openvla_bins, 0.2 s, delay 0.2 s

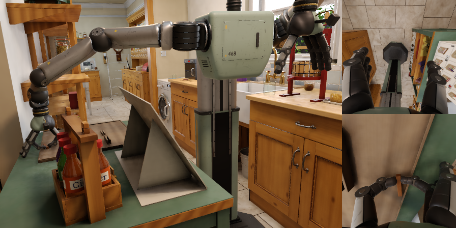R -529 147 1074, 5 97 22, -77 18 -61, 6, tips 0 -13 128, 23 90 139, 0 11 130, -23 90 139. L 370 -135 719, 5 97 23, -96 11 -27, 126, tips 0 76 145, 23 -74 147, 0 -74 147, -23 -74 147. Base. Camera 1227, -5 -97 -23

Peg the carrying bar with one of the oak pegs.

128 123 127 128 128 128 0 128 128 128 128 127 128 128 128 128 128 127 129 128 128 128 128 128 128 255 128 128 128 128 128 128 128 128 128 128 128 128 128 128 128
